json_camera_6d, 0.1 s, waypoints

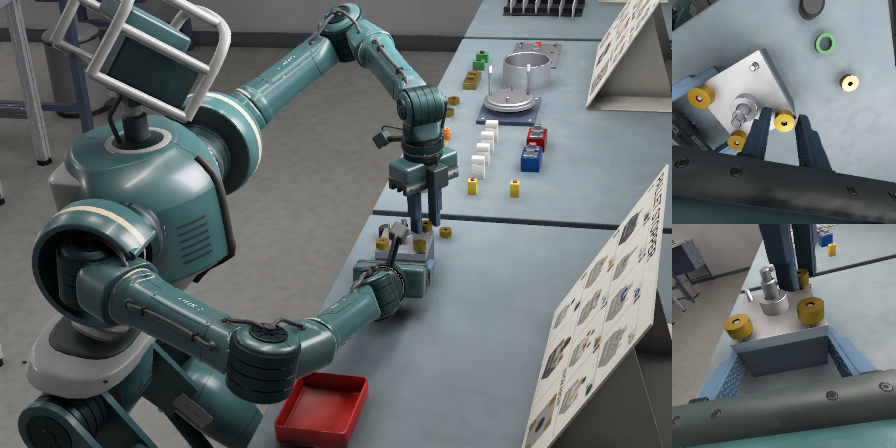R 109 68 1848, 24 -18 95, 97 5 -24, 84. L 150 -3 1871, 7 89 46, 81 -32 49, 28. Base. Camera 943, -7 -89 -46
{"right": {"position": [0.109, 0.068, 1.848], "rotation": [0.003, -0.982, -0.188, 0.970, 0.048, -0.238], "gripper": 0.084}, "left": {"position": [0.150, -0.003, 1.871], "rotation": [-0.583, -0.337, 0.739, 0.809, -0.320, 0.493], "gripper": 0.028}, "base": [0.000, 0.000, 0.000]}

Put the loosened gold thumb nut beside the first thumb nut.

{"right": {"position": [0.109, 0.068, 1.848], "rotation": [0.004, -0.982, -0.187, 0.970, 0.049, -0.238], "gripper": 0.074}, "left": {"position": [0.150, -0.004, 1.870], "rotation": [-0.127, -0.448, 0.885, 0.989, -0.120, 0.081], "gripper": 0.028}, "base": [0.000, 0.000, 0.000]}
